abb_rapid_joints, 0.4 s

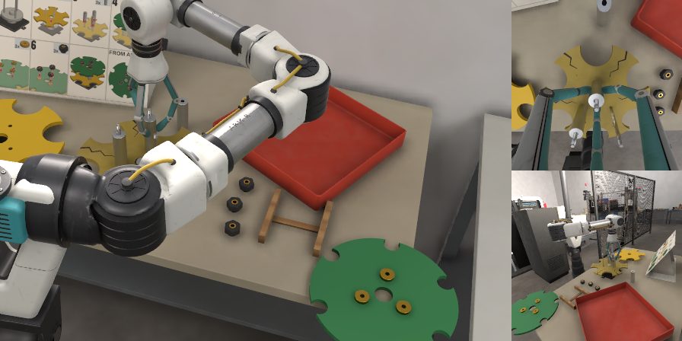R joints 100 39 -92 97 -85 91 5, 525 -102 133, 0 0 -100, -61 -79 0, 21, tips 0 -18 198, 14 9 198, -14 9 199. Torso joints 297. Base. Camera -632 -438 1140, 73 6 -68, 14 -99 7
MoveAbsJ [100.2,38.8,-91.9,96.6,-85.4,91.2,5.5], vmax, fine, tool0;
g_MoveTo 21.3;
Set_thumb [0.0,-18.0,198.2];
Set_index [14.1,8.6,198.5];
Set_middle [-14.2,8.7,198.5];
Set_torso [297.5];
Set_base [0.0,0.0,0.0];

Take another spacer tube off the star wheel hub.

MoveAbsJ [103.8,38.3,-89.7,95.5,-82.3,95.3,5.2], vmax, fine, tool0;
g_MoveTo 6.3;
Set_thumb [0.0,-9.8,196.1];
Set_index [2.1,0.6,194.5];
Set_middle [-2.1,0.7,194.5];
